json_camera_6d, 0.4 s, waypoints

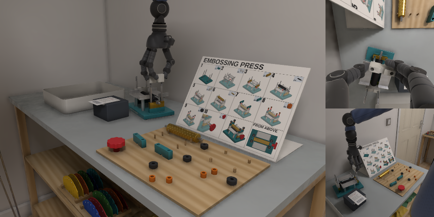R -19 -143 1158, -2 96 29, -78 16 -60, 50, tips 0 -37 176, 15 22 175, -15 48 179. Base. Camera 389, 0 -96 -29
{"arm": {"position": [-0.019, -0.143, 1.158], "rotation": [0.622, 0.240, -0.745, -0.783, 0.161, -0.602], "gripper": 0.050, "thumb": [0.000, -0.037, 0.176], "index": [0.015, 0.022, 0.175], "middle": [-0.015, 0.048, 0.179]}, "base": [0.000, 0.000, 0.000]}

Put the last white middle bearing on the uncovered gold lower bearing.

{"arm": {"position": [-0.018, -0.133, 1.161], "rotation": [0.622, 0.237, -0.747, -0.783, 0.167, -0.599], "gripper": 0.034, "thumb": [0.000, -0.020, 0.172], "index": [0.015, 0.022, 0.175], "middle": [-0.015, 0.017, 0.173]}, "base": [0.000, 0.000, 0.000]}
